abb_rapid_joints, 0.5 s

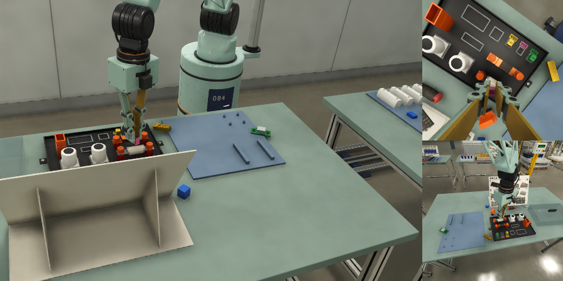R joints 42 35 100 1 43 111, 613 -523 895, 2 -1 -100, -43 90 -2, 13. Torso joints 5. Base. Camera 1671 -789 1617, -74 37 -56, 38 92 10
MoveAbsJ [42.2,35.5,100.0,0.8,43.2,111.5], vmax, fine, tool0;
g_MoveTo 12.9;
Set_torso [5.0];
Set_base [0.0,0.0,0.0];

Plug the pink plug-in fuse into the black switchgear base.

MoveAbsJ [47.4,30.3,111.8,-0.2,37.8,129.7], vmax, fine, tool0;
g_MoveTo 0.2;
Set_base [-0.1,-0.1,0.0];
